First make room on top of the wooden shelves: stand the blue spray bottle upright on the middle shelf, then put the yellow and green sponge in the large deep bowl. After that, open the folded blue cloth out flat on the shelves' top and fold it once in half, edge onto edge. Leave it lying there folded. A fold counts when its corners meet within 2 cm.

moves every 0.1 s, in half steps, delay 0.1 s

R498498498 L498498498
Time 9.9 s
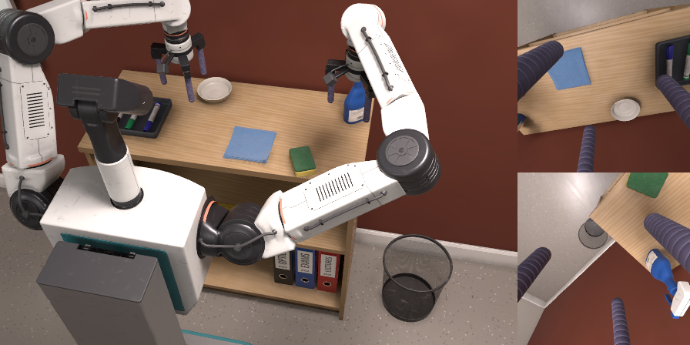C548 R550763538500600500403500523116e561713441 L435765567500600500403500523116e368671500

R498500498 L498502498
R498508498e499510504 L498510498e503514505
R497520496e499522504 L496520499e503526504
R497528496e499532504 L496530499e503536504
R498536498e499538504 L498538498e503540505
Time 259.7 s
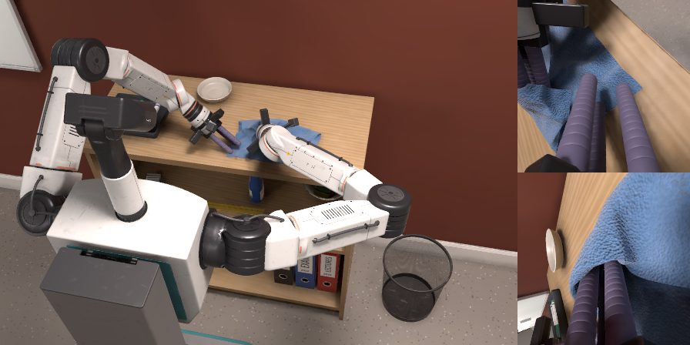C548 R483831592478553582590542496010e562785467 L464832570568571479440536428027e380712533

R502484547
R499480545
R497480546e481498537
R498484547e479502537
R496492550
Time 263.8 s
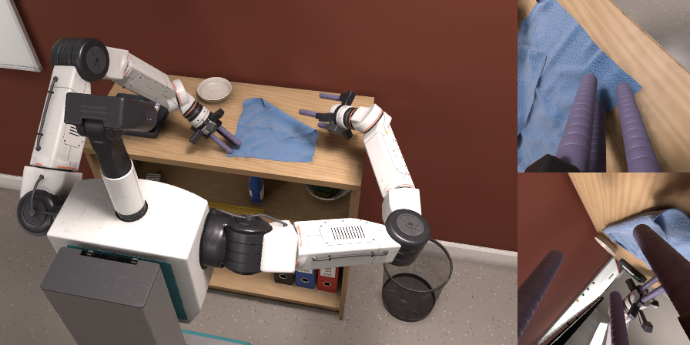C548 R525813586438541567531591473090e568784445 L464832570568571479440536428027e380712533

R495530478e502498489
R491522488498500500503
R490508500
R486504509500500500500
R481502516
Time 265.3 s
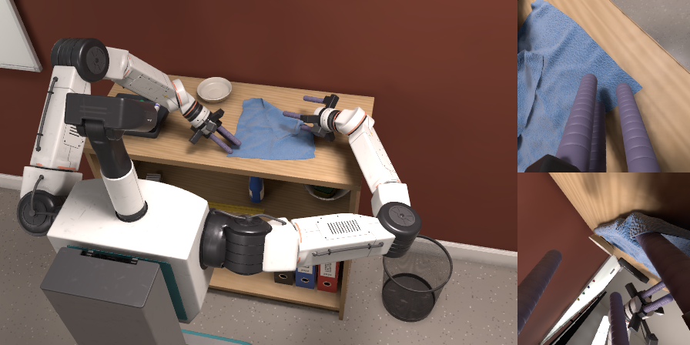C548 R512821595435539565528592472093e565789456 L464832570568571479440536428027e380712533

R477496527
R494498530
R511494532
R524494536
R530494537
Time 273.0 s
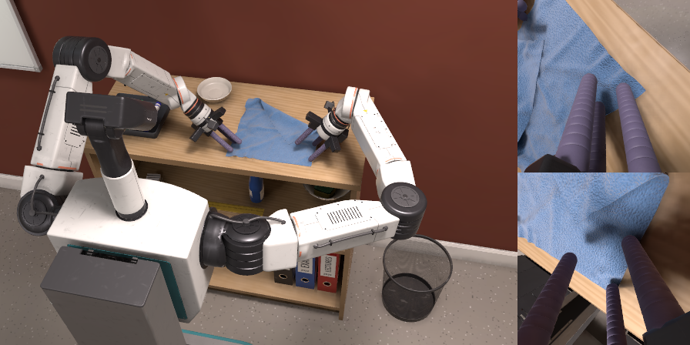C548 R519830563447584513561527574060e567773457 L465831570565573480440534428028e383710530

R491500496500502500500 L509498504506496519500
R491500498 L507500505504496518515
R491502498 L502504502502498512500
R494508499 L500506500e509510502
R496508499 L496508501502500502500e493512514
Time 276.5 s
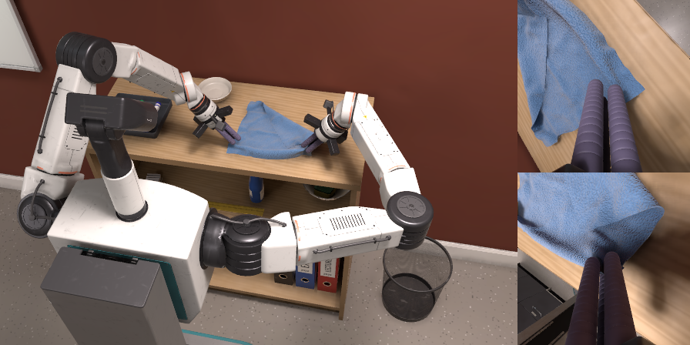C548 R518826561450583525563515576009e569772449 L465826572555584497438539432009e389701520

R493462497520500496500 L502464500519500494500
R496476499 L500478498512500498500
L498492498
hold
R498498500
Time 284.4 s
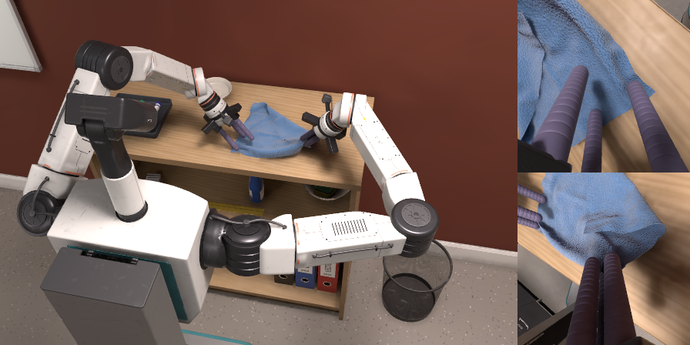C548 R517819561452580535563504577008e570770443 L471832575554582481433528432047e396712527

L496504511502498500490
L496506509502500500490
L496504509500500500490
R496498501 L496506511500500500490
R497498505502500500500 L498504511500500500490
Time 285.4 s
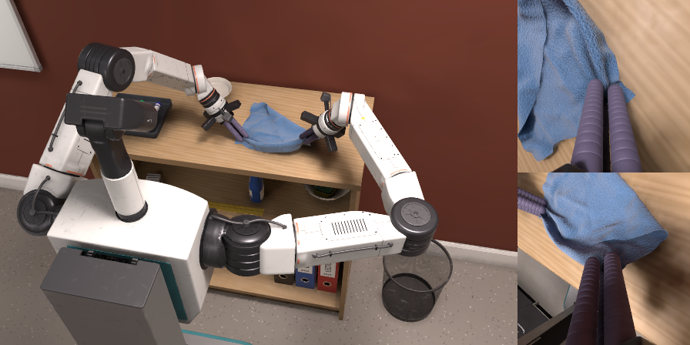C548 R517819563453580537563501578008e570770444 L470833580554582481433529431009e396716529

R497498505 L496500501
R498496500 L500496500
L502488500
L506478501502500500500
L508470500506498499500
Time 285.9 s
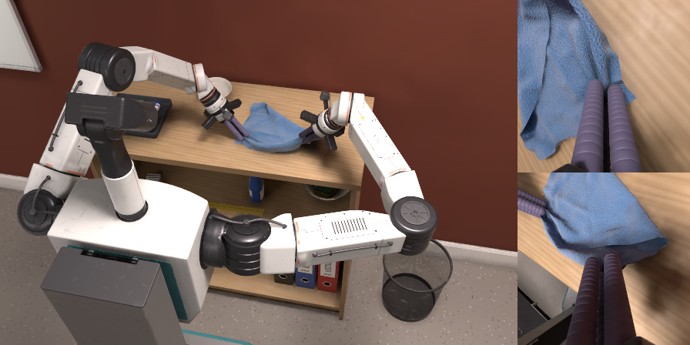C548 R517819565453579538562500578008e570771444 L471832581554582481433529431009e396716529

L508466498512494498500
L504462499519492494500
L502460500523490491500
R496498499 L502460502521490492500
L502468502517492494500
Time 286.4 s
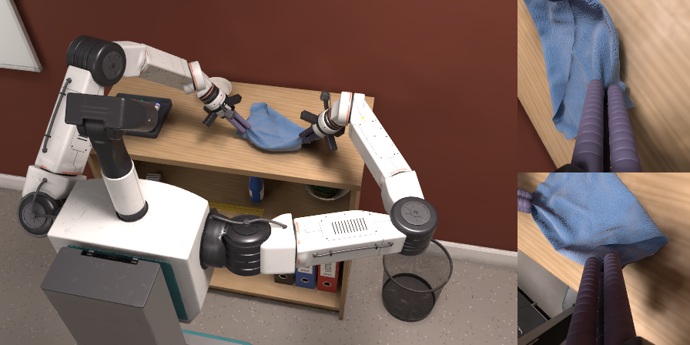C548 R517819564453579538562500578008e570771444 L473823581559581498440542432009e393706523

L500478500514494497500
L498488498
L498494498
hold
L498498498
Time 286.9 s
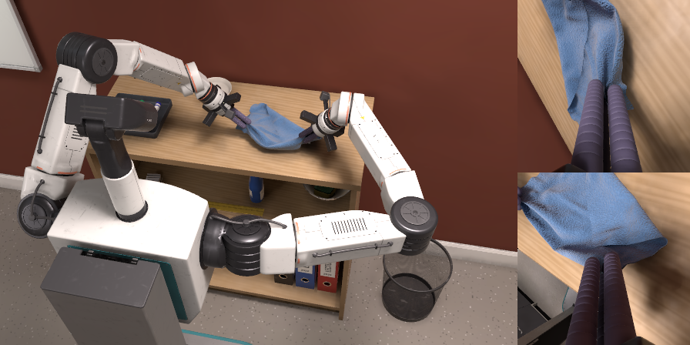C548 R517819564453579538562500578008e570771444 L474819582560580506443548434008e390701520

R498496498 L498496498502500500500
R498490502504500499500 L498492500504500499500
R501482506508500498500 L499486504507500496500
R502472512511500496500 L502476508511500496500
R502462520515500495500 L501466514518500496500
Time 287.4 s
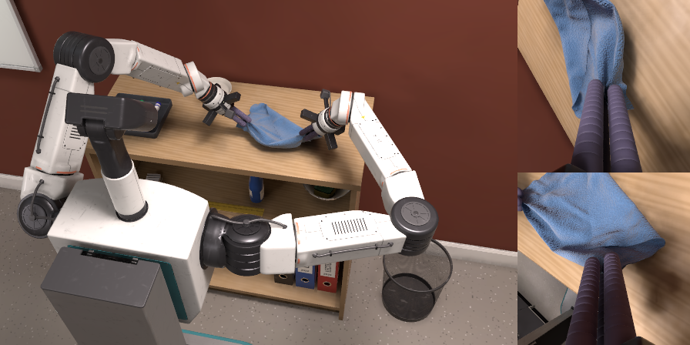C548 R517816566453578541562496578008e570770444 L474817583561579510443552436008e388701520

R503452524520500496500 L502458518522500495500
R506444527523500495500 L504452520525500493500e453494510
R506442529523502493500 L503450522527500492500e441500521
R507444531523502493500 L503450522525500493500e443504522
R507446533522500495500 L505452525523500493500e455508520
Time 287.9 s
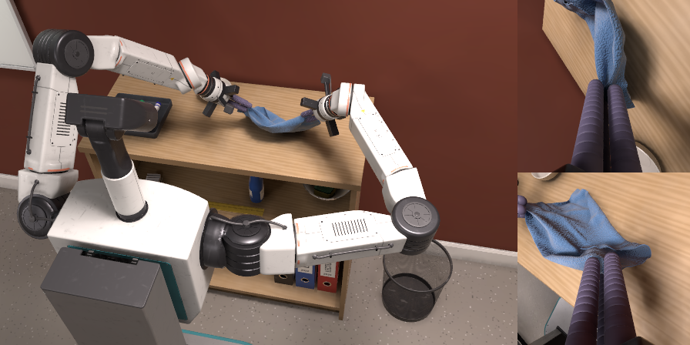C548 R519803574458571556562478575008e570769443 L475805588565571526446568450008e377697520

R510448537520500496500 L506456529521500493500
R511454541518500496500 L509456533517500494500
R509456543514500497500 L508458537513500495500
R510456545512502498500 L508458539511500496500
R508458547511502496500 L506460540510500498500
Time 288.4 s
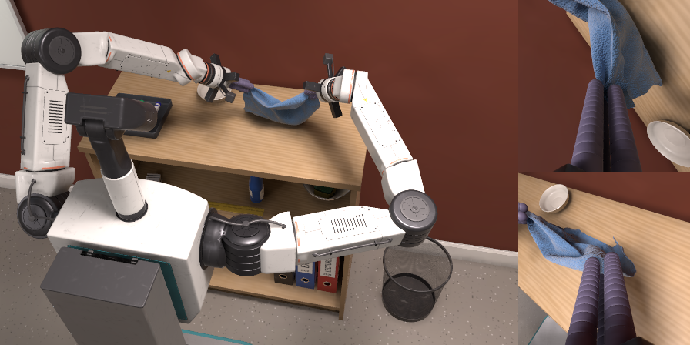C548 R522790585459563567561464571008e570768447 L478793598568563537449577462008e369698523

R508458547511500496500 L507460542510500498500
R510458545510500498500e490502541 L509460541511500496500
R510458547510500498500e488508541 L509462541512500498490
R510460547512500498500e488502541 L506460540510498498500
R507470533510502498500 L504470530507498496500
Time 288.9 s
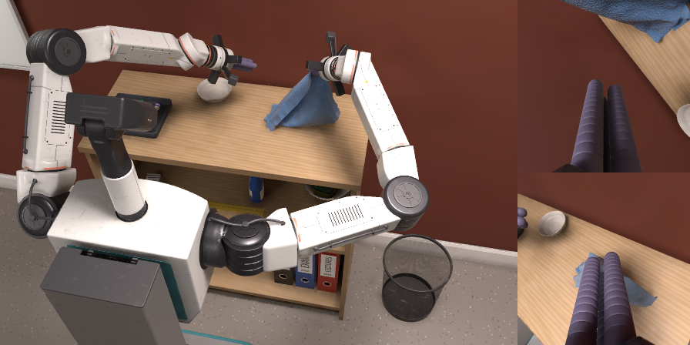C548 R525779599461557572560456567008e567767458 L481782610569558543451582470008e372699523

R501484512 L500486510504500497500
R496494501
hold
hold
R498498498 L498498498
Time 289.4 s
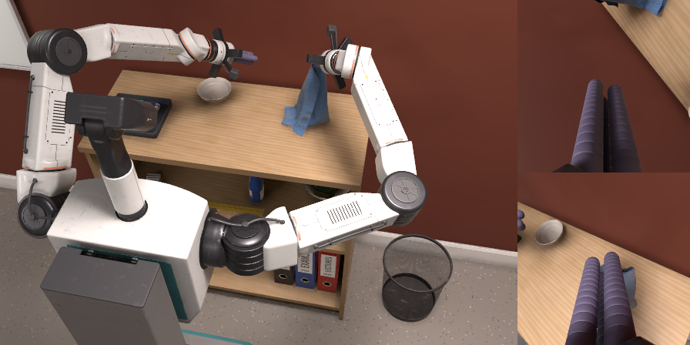C548 R526776602462555574560454565008e566767461 L481780613570556545452583471008e372699523

hold
hold
hold
hold
hold
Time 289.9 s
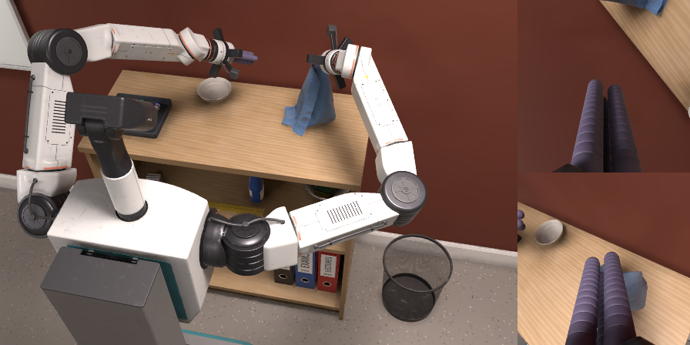C548 R526776602462555574560454565008e566767461 L481780613570556545452583471008e372699523

hold
hold
hold
hold
hold
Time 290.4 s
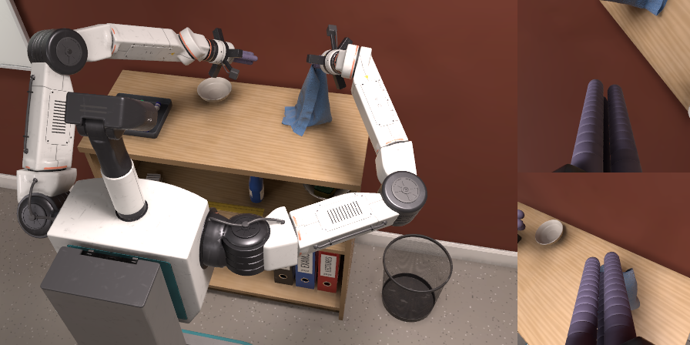C548 R526776602462555574560454565008e566767461 L481780613570556545452583471008e372699523

hold
hold
hold
hold
hold
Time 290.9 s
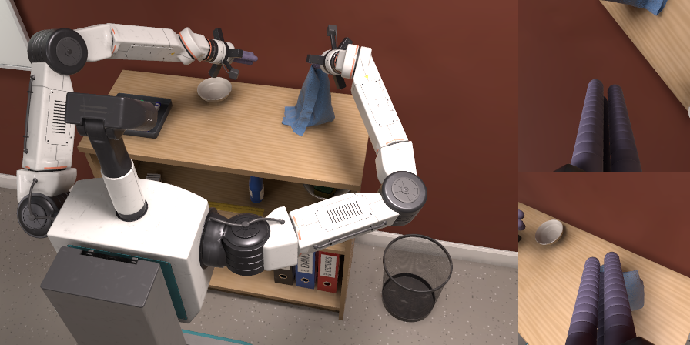C548 R526776602462555574560454565008e566767461 L481780613570556545452583471008e372699523

hold
hold
hold
hold
hold
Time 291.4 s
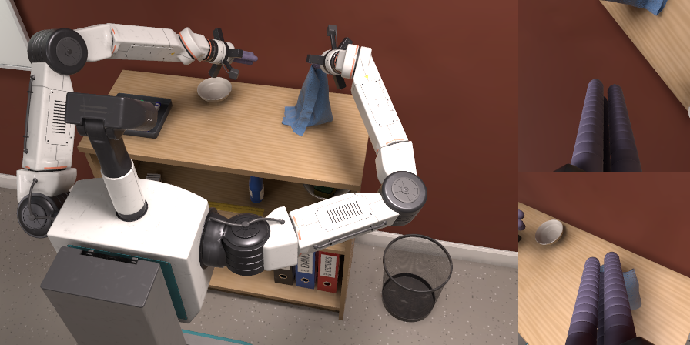C548 R526776602462555574560454565008e566767461 L481780613570556545452583471008e372699523

hold
hold
hold
hold
hold
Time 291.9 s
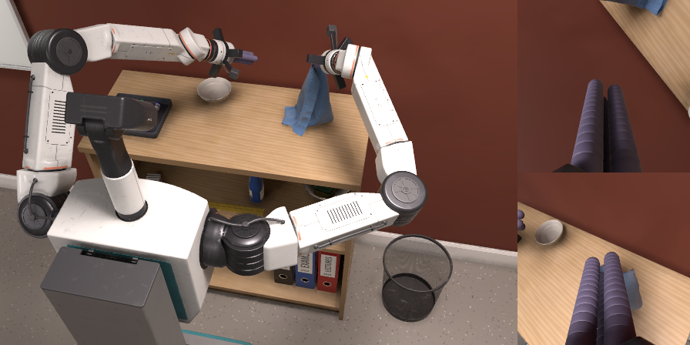C548 R526776602462555574560454565008e566767461 L481780613570556545452583471008e372699523

hold
hold
hold
hold
hold
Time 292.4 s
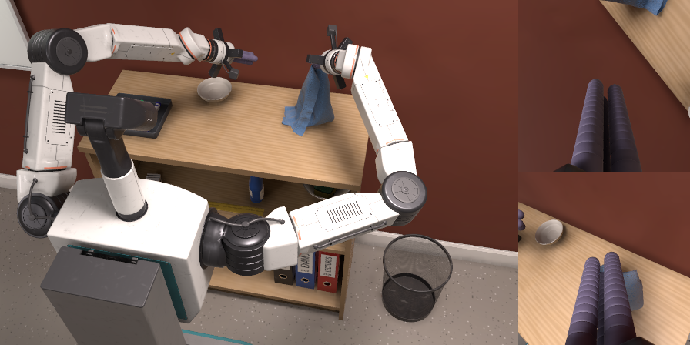C548 R526776602462555574560454565008e566767461 L481780613570556545452583471008e372699523

hold
hold
hold
hold
hold
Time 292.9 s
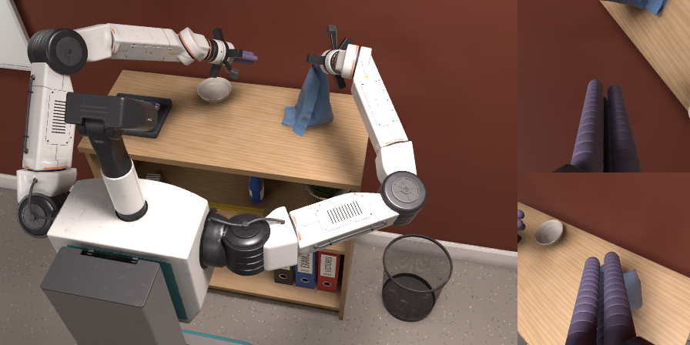C548 R526776602462555574560454565008e566767461 L481780613570556545452583471008e372699523

hold
hold
hold
hold
hold
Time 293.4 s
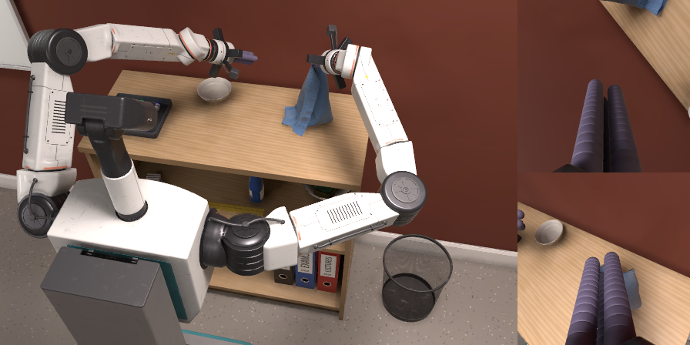C548 R526776602462555574560454565008e566767461 L481780613570556545452583471008e372699523

hold
hold
hold
hold
hold
hold
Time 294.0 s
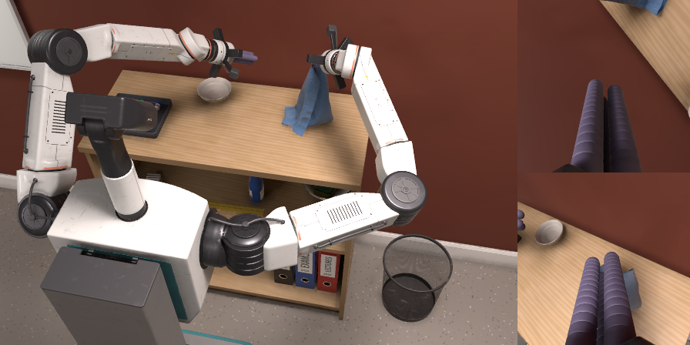C548 R526776602462555574560454565008e566767461 L481780613570556545452583471008e372699523

hold
hold
hold
hold
hold
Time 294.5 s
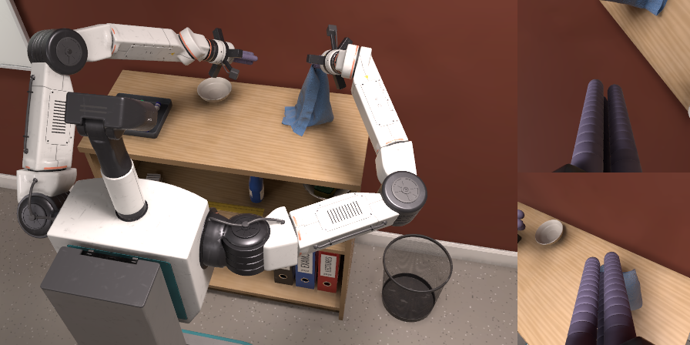C548 R526776602462555574560454565008e566767461 L481780613570556545452583471008e372699523

hold
hold
hold
hold
hold
hold
